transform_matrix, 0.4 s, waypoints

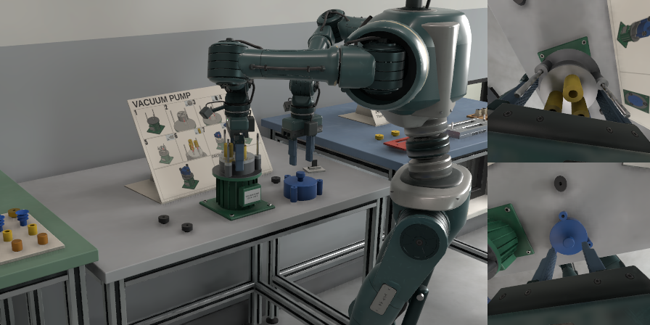R 321 -111 107, 0 -1 -100, -50 -87 0, 50. L 450 40 134, 0 0 -100, 50 -86 0, 110. Base. Camera -211 1540 655, 37 -87 -31, -92 -39 0
right matrix: 0.869 -0.495 0.001 0.321 -0.495 -0.869 -0.006 -0.111 0.004 0.005 -1.000 0.107; gripper: 0.050
left matrix: 0.865 0.502 0.001 0.450 0.502 -0.865 0.002 0.040 0.001 -0.001 -1.000 0.134; gripper: 0.110
base: 0.000 0.000 0.000

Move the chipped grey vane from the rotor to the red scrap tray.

right matrix: 0.869 -0.495 0.002 0.321 -0.495 -0.869 -0.007 -0.111 0.005 0.005 -1.000 0.107
left matrix: 0.865 0.502 0.001 0.450 0.502 -0.865 0.001 0.040 0.002 -0.001 -1.000 0.134; gripper: 0.071
